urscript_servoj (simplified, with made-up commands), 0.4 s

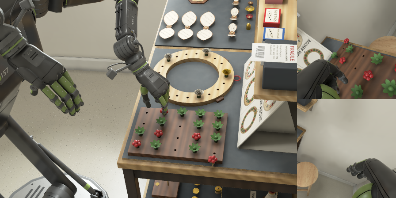R joints 106 45 -51 102 -101 115 -130, 446 -229 499, 0 0 -100, 100 0 0, 96, tips 15 -12 123, 21 106 124, 4 106 125, -13 107 122, -28 104 102. L joints 69 57 -90 120 37 -60 64, 465 182 96, 2 -1 -100, -98 22 -3, 31, tips 15 -15 125, 16 -79 125, 7 -43 74, -10 -40 66, -21 -39 59. Torso joints 452. Base. Camera 1036 -837 1217, -37 63 -68, 90 43 -9
right: servoj([1.8422, 0.7920, -0.8941, 1.7887, -1.7590, 2.0112, -2.2761])
right: rq_move(0)
right: set_thumb([0.015, -0.012, 0.123])
right: set_index([0.021, 0.106, 0.124])
right: set_middle([0.004, 0.106, 0.125])
right: set_ring([-0.013, 0.107, 0.122])
right: set_little([-0.028, 0.104, 0.102])
left: servoj([1.2127, 0.9887, -1.5751, 2.0896, 0.6409, -1.0398, 1.1245])
left: rq_move(173)
left: set_thumb([0.015, -0.015, 0.125])
left: set_index([0.016, -0.079, 0.125])
left: set_middle([0.007, -0.043, 0.074])
left: set_ring([-0.010, -0.040, 0.066])
left: set_little([-0.021, -0.039, 0.059])
set_torso([0.452])
set_base([0.000, 0.000, 0.0000])

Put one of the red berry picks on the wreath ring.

right: servoj([1.8402, 0.7938, -0.8930, 1.7942, -1.7573, 2.0109, -2.2726])
left: servoj([1.2437, 0.7995, -1.5795, 1.9568, 0.6747, -1.0585, 1.0992])
left: rq_move(174)
left: set_index([0.015, -0.078, 0.125])
left: set_middle([0.007, -0.043, 0.073])
left: set_ring([-0.010, -0.040, 0.065])
set_torso([0.453])
